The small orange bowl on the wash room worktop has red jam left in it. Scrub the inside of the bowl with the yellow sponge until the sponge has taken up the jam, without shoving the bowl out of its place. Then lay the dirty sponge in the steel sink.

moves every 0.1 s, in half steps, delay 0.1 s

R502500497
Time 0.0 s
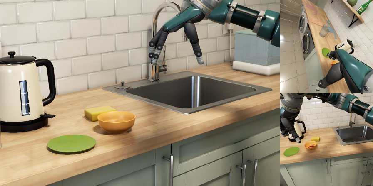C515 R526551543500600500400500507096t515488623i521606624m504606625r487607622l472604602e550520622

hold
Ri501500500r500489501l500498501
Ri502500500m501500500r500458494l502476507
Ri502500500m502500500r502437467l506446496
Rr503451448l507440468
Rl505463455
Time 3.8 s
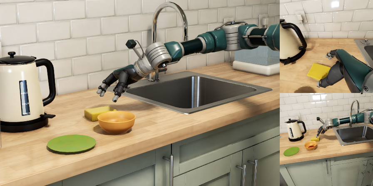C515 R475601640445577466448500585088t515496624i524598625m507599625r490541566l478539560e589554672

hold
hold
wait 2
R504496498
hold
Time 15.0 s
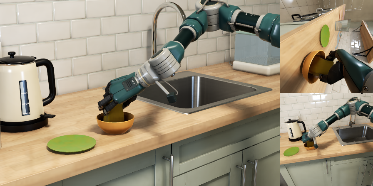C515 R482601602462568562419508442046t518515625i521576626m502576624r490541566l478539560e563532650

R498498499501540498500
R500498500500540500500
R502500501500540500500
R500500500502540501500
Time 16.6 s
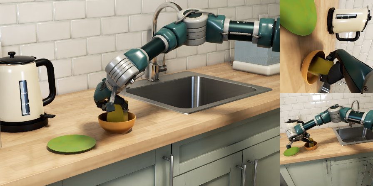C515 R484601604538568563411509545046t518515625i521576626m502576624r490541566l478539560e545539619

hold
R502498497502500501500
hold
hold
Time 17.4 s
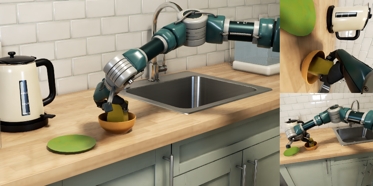C515 R484601604538568562411508546046t518515625i521576626m502576624r490541566l478539560e545540618

R502498494500470500500
R502500494500464500500
R503500492500460500500
R505500493500460500500
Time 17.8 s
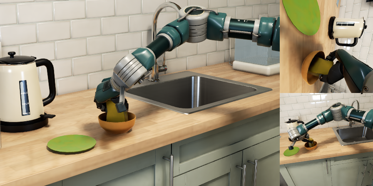C515 R483601603524568569404508525046t518515625i521576626m502576624r490541566l478539560e546537623

R505498493500460500500
R505500493500460500500
R505500493500460500500
R505500493500460500500
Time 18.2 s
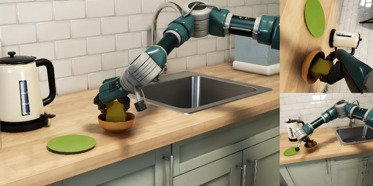C515 R483601602504568573400508497046t518515625i521576626m502576624r490541566l478539560e550534630

R505498493500460500500
R506500495499460502500
R506500495500460500500
R508500496500460500500
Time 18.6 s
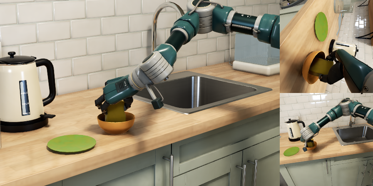C515 R483601601483568571405508469046t518515625i521576626m502576624r490541566l478539560e554532638

R506500495500460500500
R508500496498462499500
R507500497498462499500
R507500497500460500500
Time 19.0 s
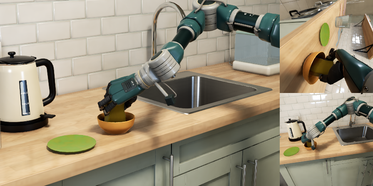C515 R483601600464568564417509444046t518515625i521576626m502576624r490541566l478539560e560531647

R508500498499460502500
R508498498500460500500
R508500498500460500500
R508500498500462500500
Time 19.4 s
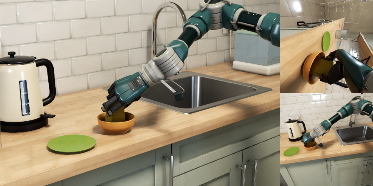C515 R484601600447568551436509423046t518515625i521576626m502576624r490541566l478539560e567531654

R508500498498468499500
R506500499500480500500
R501500498500498500500
R498500496500516500500
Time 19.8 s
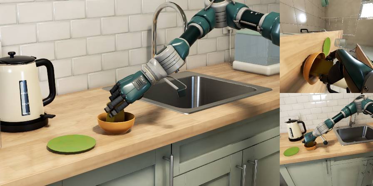C515 R485601600439568541452509413046t518515625i521576626m502576624r490541566l478539560e572530659

R496500495500530500500
R496500495500538500500
R498498496500540500500
R498498496500540500500
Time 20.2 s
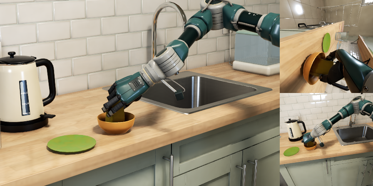C515 R484601600449568552434508425046t518515625i521576626m502576624r490541566l478539560e568531656

R497500498500540500500
R495500497500540500500
R497500498502540501500
R497498498502540501500
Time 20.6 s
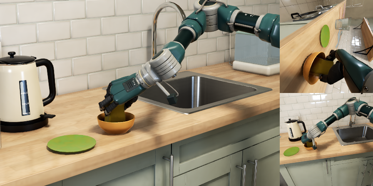C515 R483601600465568564416508446046t518515625i521576626m502576624r490541566l478539560e561532648

R496498499500540500500
R496500499500540500500
R497500501500540500500
R497498501502540501500
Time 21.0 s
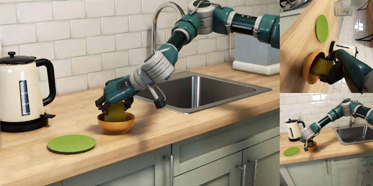C515 R483601601485568571404508472046t518515625i521576626m502576624r490541566l478539560e555533640

R497498501502540501500
R499500502501540498500
R499500502501540498500
R499498502500540500500
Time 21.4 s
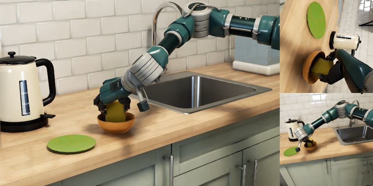C515 R483601601506568573400509500046t518515625i521576626m502576624r490541566l478539560e550535631

R499498502502540501500
R499500502502540501500
R499500502500540500500
R499498502500538500500
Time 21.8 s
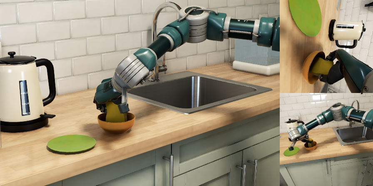C515 R483601602526568569404508528046t518515625i521576626m502576624r490541566l478539560e546538623

R501498503500530500500
R502496501502522501500
R503482499
R503468499500504500500
